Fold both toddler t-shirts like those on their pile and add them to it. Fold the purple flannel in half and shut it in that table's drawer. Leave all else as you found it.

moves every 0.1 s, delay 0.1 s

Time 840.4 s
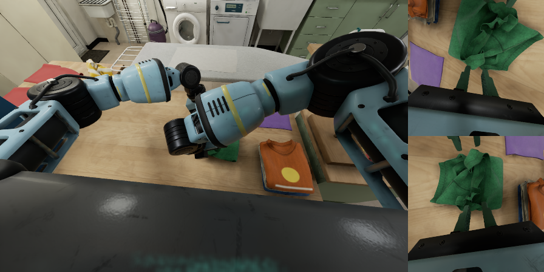C557 R506614309538587533591459503026e554532297 L508614342541590489409542502026e421555307 E506557

R500500500500500500500
hold
hold
hold
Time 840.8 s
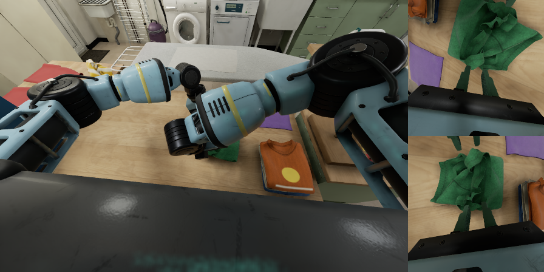C557 R506614309537587533591460503026e554532297 L508614342541590488409541502026e421555307 E506557

R503497502500494504540 L497496500500495504540
R507495502501488509540 L494493499499491508500
R510494502502485511540 L495493499500490509500
R510495502501485511530 L496495499500489510500
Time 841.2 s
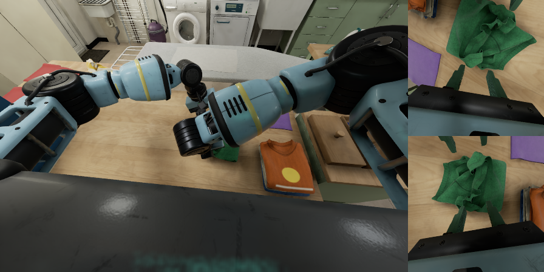C557 R508613309526589537594467513053e561530297 L506612342535593491406535493057e421552307 E506557

R509497502501485510500 L497496500499488509500
R509500502501484509500e537495494 L498498500498487508500
R511501503500484508500e536495492 L499501499497486506500
R512501503500484507500 L500501498497486505500
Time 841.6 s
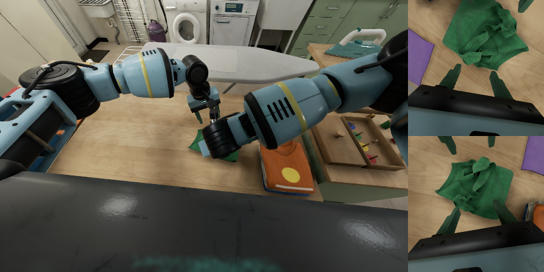C557 R512612310503591542592481535076e577527296 L505610341524597495406522475066e424548308 E506557

R513501504500483506500 L502500497497485504500e506493501
R514502504500483505500 L503500495496484504500
R516502505500483506500 L503500494496484504500
R516503505500483506500 L503500494497485504500
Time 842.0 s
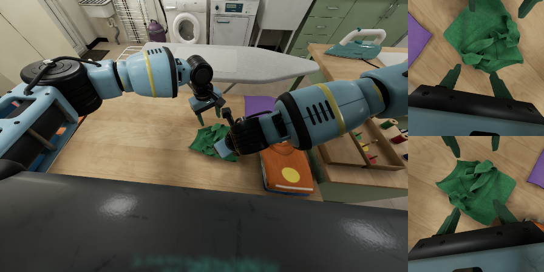C557 R518613312484590540581488558076e593527291 L506611340519598495413515452066e427546309 E506557

R516503505500483506500 L504500493497485504500
R515503505500483506500 L504500492496485504500
R514503506499483506500e525499483 L503500492496485504500
R512504506499483505500e522502485 L504500492497485504500
